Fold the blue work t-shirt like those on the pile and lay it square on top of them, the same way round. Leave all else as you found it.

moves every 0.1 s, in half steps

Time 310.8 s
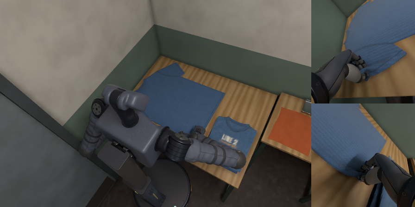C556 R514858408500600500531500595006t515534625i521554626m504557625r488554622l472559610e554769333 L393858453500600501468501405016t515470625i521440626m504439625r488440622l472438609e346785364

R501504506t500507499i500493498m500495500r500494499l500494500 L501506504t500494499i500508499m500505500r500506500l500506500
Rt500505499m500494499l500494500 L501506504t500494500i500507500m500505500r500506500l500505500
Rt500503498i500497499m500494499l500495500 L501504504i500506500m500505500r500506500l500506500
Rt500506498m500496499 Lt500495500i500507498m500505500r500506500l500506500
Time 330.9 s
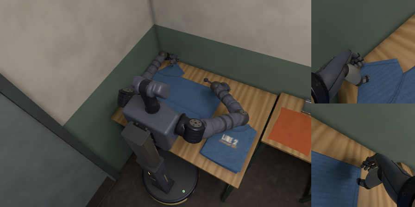C556 R570849491501600501573499568035t515522624i521572625m504572625r487573622l472575609e575784397 L484848579501600500435501424038t515480624i521427625m504426625r487426622l472425609e424800494

R507528511499504502500e491504514 L505528511499494504500
R504530507 L506530509500496502500
R504528507 L504530507
R503530503 L501530506500498500500
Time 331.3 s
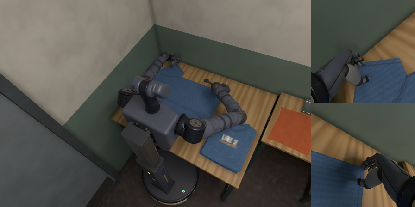C556 R571855493500600500574500567035t515522624i521572625m504572625r487573622l472575609e573785400 L485855581500600500437500422038t515480624i521427625m504426625r487426622l472425609e429797495

R500526502500502500500 L501528504
R500522500 L502524501
R500512500 L500514500
hold
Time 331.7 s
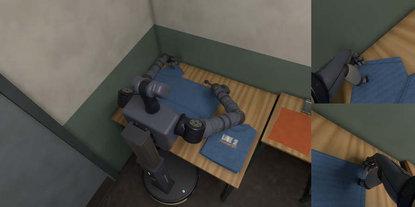C556 R571858493500600500575500566036t515521624i521572625m504572625r487573622l472575609e572787401 L485858582500600500437500422038t515480624i521427625m504427625r487426622l472424609e432795496

Rm500501500 Li500499501
Lm501500501
Rt500504500i500496500m500496500r500495500l500496500 Lt500496500i500503500m501503500r500504500l500504500
R498504499t500505500i500495500l500495500 L497506497t500495500i500505500m500505500r500505500l500505500
R497504497i500495500m500496500r500495500l500495500 L497506495i500505500m500505500r500505500l500505500
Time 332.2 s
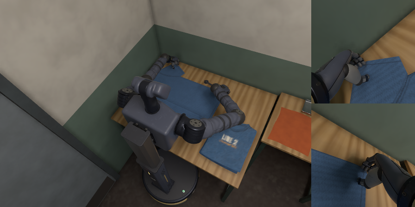C556 R571858493500600500575500566029t514524624i521568625m504569625r487569622l472571609e572787401 L485858581500600500437500422032t515477624i521430625m504430625r487430622l472429609e432795495

R497504495t500505500i500495500m500496500r500495500l500495500 L495504495t500496500i500505500m500505500r500505500l500505500
R497504495i500495500m500496500r500495500l500495500 L495506495t500496500i500505500m500505500r500505500l500505500
R497506495t500504500i500495500m500496500r500495500l500495500 L495506495t500496500i500505500m500505500r500505500l500505500
R495506495t500505500i500495500m500496500r500495500l500495500 L494506493t500496500i500505500m500505500r500505500l501505500
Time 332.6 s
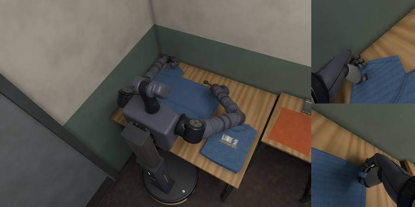C556 R570858492500600500575500566021t515528624i521563625m504564625r487563622l472565609e572788400 L485858581500600500437500422023t515473624i521435625m504435625r488436622l472434609e430797495

R495504495i500495500m500496500r500495500l500495500 L494506493t500496500i500505500m500505500r500505500l501505500
R495504495t500504500i500495500m500496500r500494500l500495500 L494506493t500496500i500505500m500505500r500505500l500505500
R497506495t501504500i500494500m500496500r500494500l500495500 L495506495t500496500i500505500m500505500r500505500l500505500
R497506495t501504500i500494500m500496500r500494500l500495500 L494506493t500496500i500506500m500505500r500505500l500505500
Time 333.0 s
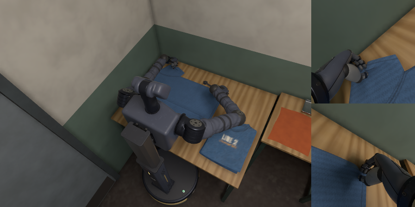C556 R569858491500600500575500566008t515534624i521556626m504559625r487555622l472558609e572788399 L484858580501600500438500422010t515468624i521442626m504442625r487443622l472441609e428799494

R497504495t500504500i500494499m500496500r500494500l500495500 L494506493t500496500i500506500m500505500r500505500l500505500
R497504497t500505500i500493499m500496500r500494500l501495500 L495506495t500496500i500506500m500505500r500505500l500505500
R498506499t500505500i500494499m500496500r500494500l501495500 L495506497t500495500i500506499m500505500r500505500l500505500
Rt500505500i500494499m500496501l500495500 Lt500495500i500507498m500505500r500505500l500505500
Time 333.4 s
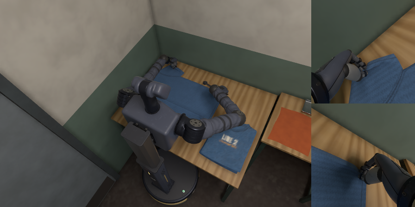C556 R569858491500600500575500566001t515537625i521552626m504554625r487548622l473552609e572788399 L483858579500600500437500422001t514464625i521448626m504448626r487449622l472448609e427801493

Rm500495500 Lt500494500m500506500r500505500l500504500
Rt500502499i499498499m500494500 Lt501493499
Rm500494499 Lt502481493i499510496m500505497
Rt501514496i499493497m500497498 Lt505464483i498519492m501510494
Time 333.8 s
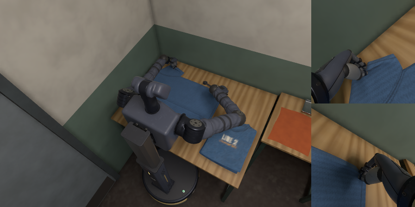C556 R569858491500600501575500566000t514534625i521550625m504550626r487547622l472549609e572788399 L483858579500600500437500422000t515463625i522449626m504451626r487453622l472451609e427801493

Rt503532488i499485494m501494496 Lt507454473i496526487m501513492
Rt506545476i498477488m501490493 Lt507455473
Rt508548472i499474487m501488493
Lt507455473m500514493
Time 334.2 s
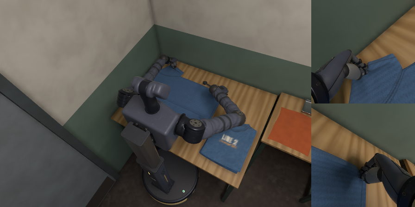C556 R568858491500600500575500566000t514537625i521551626m502551625r487547622l472549609e572788399 L483858579500600500437500422000t515461625i522451625m505451626r487453622l472451609e427801493

Li496525486m500514492
Rt508547472 Lt507455473
R500504498 L498504500m501514492
R500500498500498500500i497473485m504488493 L498492499500498500500t507455473i496526486
R500494498 L497480495
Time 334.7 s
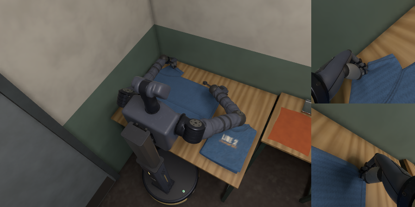C556 R568858491500600500575500566000t514538625i521551626m501551625r487547622l472549609e572788399 L483857578500600500438500422000t514460625i522450626m503451626r487453622l472451609e426801493

R497488497500496500500 L494472493500498500500
R497486495i496472485 L491466490500498500500
R496484493500496498500 L490464486500498500500
R496484493501496498500 L490464484500496500500
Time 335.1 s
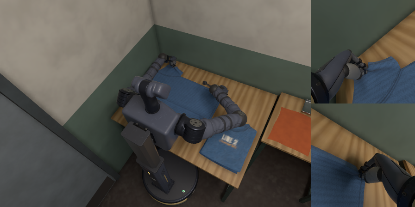C556 R568855490500600500573500568000t515539625i522552626m502550625r487547622l472549609e574787397 L481851576500600500439500421000t514460625i522450626m503451626r487453622l472451609e422804491

R494484493502496500500 L488462482
R494484491502496500500 L487462478502498500500
R493484489501494498500 L484460475501498498500
R493484489501494498500 L481460474501496498500
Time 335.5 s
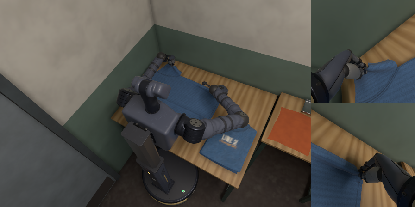C556 R567852488502600502571498571000t515540625i522552626m502550625r487547622l472549609e575786395 L479843572501600501441502419000t514460625i522450626m503451626r487453622l472451609e416807489

R491484488503494497500e509488487 L481458472501496498500
R490482486503494497500 L479458470502496500500
R490482486503494497500 L478458466502496500500
R490484484503494497500 L475458463501496498500
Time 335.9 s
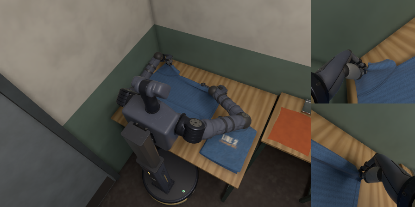C556 R565848485504600504567494574000t515540625i522552626m502550625r487547622l472549609e577783392 L474834565502600504444504418000t514459624i522450626m503451626r487453622l472451609e409810486

R490484482505494497500 L472458461503496497500
R488484482505494495500 L474458459503496497500
R487484480505494495500 L471460456503496497500
R487486480505494495500 L469462454503496497500
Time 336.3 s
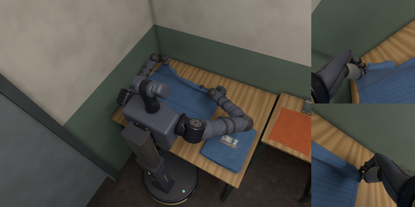C556 R562845482507599508563489577000t515540625i522552626m502550625r487547622l472549609e579783387 L468825557504600507446508416000t514459624i522450626m503451626r487453622l472451609e402813483

R487486478505494495500 L468466452503496497500
R485486479507494494500 L466466451503496497500
R485490479507494494500 L465472447503496497500
R487492478507494496500 L465478449504496499500
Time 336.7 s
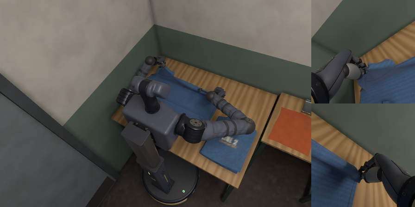C556 R560842478511599513559483579000t515540625i522552626m502550625r487547622l472549609e580783382 L461818546507599510449512415000t514459624i522450626m503451626r487453622l472451609e394815477

R490496486 L478488466
R497498495502498500500
hold
hold
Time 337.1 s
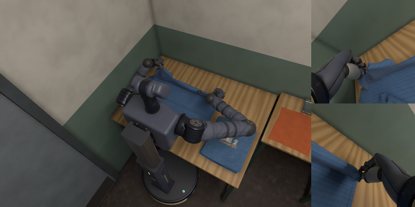C556 R559841476511598516558480579000t515540625i522552626m502550625r487547622l472549609e581783380 L458816542506599512450513414000t514459624i522450626m503451626r487453622l472451609e391816475

hold
hold
hold
R500498500
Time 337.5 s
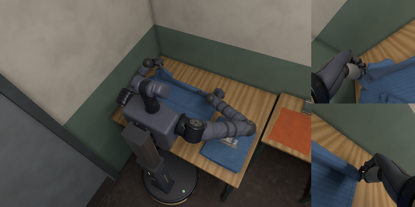C556 R559841476511598516558481579000t515540625i522552626m502550625r487547622l472549609e581783380 L459816542506599511450513414000t514459624i522450626m503451626r487453622l472451609e391816475

hold
hold
hold
hold
R495504489503498497500e504496493 L484506477501498498500
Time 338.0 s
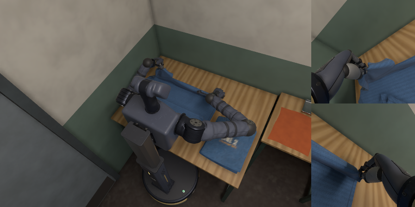C556 R559841476511598516558480579000t515540625i522552626m502550625r487547622l472549609e581783380 L458816541506599511450513414000t514459624i522450626m503451626r487453622l472451609e391816475

R487506480505494495500 L469514454505496497500
R484506475507492494500 L462522443505494497500
R484508475507492496500 L464524445505494497500
R487514478507494496500 L468530450505496497500
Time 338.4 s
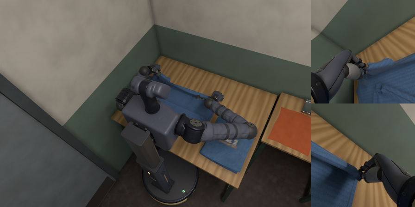C556 R556843471514597522552474581000t515540625i522552626m502550625r487547622l472549609e581783376 L451821530509598516454518413000t514459624i522450626m503451626r487453622l472451609e382820463

R487516480507494496500 L470534454504496499500
R487516480505494497500 L471538456504496499500
R487514480505494497500 L471538457503496497500
R490514482505494497500 L472538459503496497500
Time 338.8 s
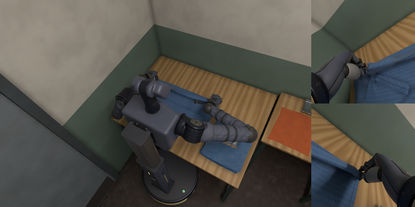C556 R553846467516595527548469582000t515540625i522552626m502550625r487547622l472549609e581786371 L445829521510598519457522412000t514459624i522450626m503451626r487453622l472451609e374823447

R490516484505494497500 L474538461504496499500
R490518486505494497500 L477540464502496500500
R490516486505494497500 L478542468502496500500
R493516487504494499500 L480540470502496500500
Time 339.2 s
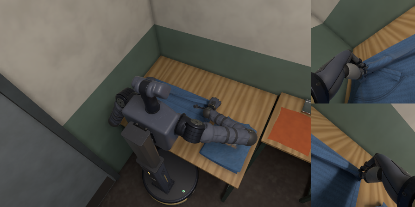C556 R551849464517594530544465583000t515540625i522552626m502550625r487547622l472549609e580788368 L440836514510597521459523412000t514459624i522450626m503451626r487453622l472451609e369822432

R493516489504494499500 L483540471502496500500
R493516489 L484538475502496500500
R493514489502496500500 L485538479502496500500
R496514493502494500500 L487536480
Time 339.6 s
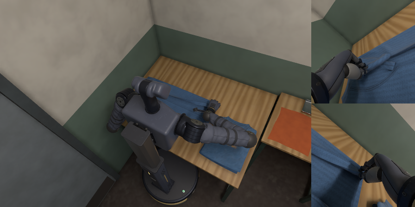C556 R550852462516593533541463584000t515540625i522552626m502550625r487547622l472549609e579789365 L437844509510597523462525411000t514459624i522450626m503451626r487453622l472451609e368821420

R496514493e500498498 L490536482502498500500
R497514495501496498500 L490534486502496500500
R497512497 L493532489
R497512497500496500500 L496530491500498500500
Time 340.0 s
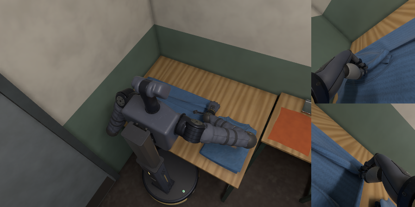C556 R549855461516593534538462584000t515540625i522552626m502550625r487547622l472549609e579789365 L435852506510597524464526410000t514459624i522450626m503451626r487453622l472451609e369820412

R498510499 L496526493
R500506498 L497516497
Rm503489494
hold
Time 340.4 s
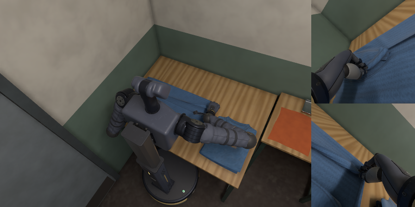C556 R549856461515593535537462585000t516540625i523553626m504550625r487547622l472549609e579789364 L434855505510597524464526410000t514459624i522450626m503451626r487453622l472451609e369820410

Rt506544473m502488494
hold
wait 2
R500502498i495472485 L500500498t507457474i496526486
R497502495t502532483i496481491m498494495r500505500l499505501 L499500494t505469484i497517492m502506496r500495500l499496501
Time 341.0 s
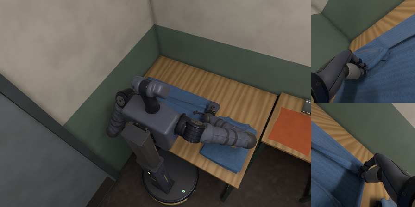C556 R549856461515593535537462585000t517540625i523553626m507551625r487547622l472549609e579789364 L434855505509597524464526410000t514459624i522450626m503451626r487453622l472451609e369820410

R496500491498500500500t499507496i498501499m498506499r500511500l499511501 L498500492498500500500t502494496i499498499m501492499r500490500l499488501
R496500491495500503500t498488499i498510498m499515500r499518500l500517500 L498500490496500501500t501512500i500485500m500484500r499478502l500482500
R496500491491500504500t498484500i499514499m499516501r500513500 L497500488492500502500t500516500i499483499m500486499r500484500
R494498491489500505500t499482501i499514499m499513501r500509500l501507499 L498500490491500504500t500517501i498484499m500488500l501494499
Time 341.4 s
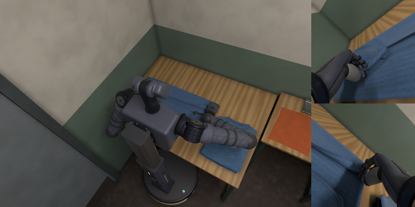C556 R548857459514594531538466586015t515532624i521562625m505564625r487563622l472565610e579789364 L434855503509597521464523410015t515467624i522438625m504437625r487434623l472434610e368819410

R496498493487500505500t500493500i500507500m499504500r501505500l501505499 L496500493487500505500t500507500i499494500m500495500l501496499
R496500493483500508500t500498500i500501500 L498500490485500506500t500501500
R493500489483500508500i500498500 L497500488485500506500i500502500
R490500486483500508500t500504500i500499500r500497500l500497500 L496500484485500506500
